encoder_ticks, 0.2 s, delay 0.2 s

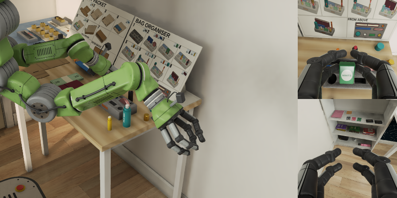R joints 45 -5 55 74 137 85 -95, 452 -678 227, 32 -75 -57, -92 -39 0, 23, tips 18 -20 146, 18 19 147, -18 20 146, -18 -20 146. L joints -47 -12 64 57 114 100 -68, 537 -86 131, 69 11 -72, 16 -99 1, 6, tips 18 13 143, 18 -9 142, -18 -24 146, -18 23 146. Torso joints 637. Base. Camera -135 -1261 878, 50 69 -53, 83 -56 6
2559,1986,2674,2889,3601,3013,967,23,18,-20,146,18,19,147,-18,20,146,-18,-20,146,1508,1908,2781,2700,3342,3181,1277,6,18,13,143,18,-9,142,-18,-24,146,-18,23,146,637,0,0,2048

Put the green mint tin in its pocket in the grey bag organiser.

2559,1986,2674,2889,3602,3013,967,23,18,-19,147,18,19,147,-18,20,146,-18,-20,146,1390,1890,2689,2725,3143,3071,1498,5,18,13,143,18,-9,142,-18,-9,141,-18,8,141,637,0,0,2048
